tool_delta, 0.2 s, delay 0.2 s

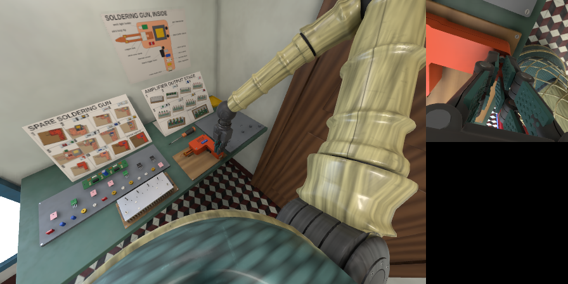R 34 581 490, -10 99 -9, 68 0 -73, 8. Base. Head -27 47. Camera 1454, 0 73 68, 100 0 0

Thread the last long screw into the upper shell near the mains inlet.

R504488501513499599492 B500500500 E501500
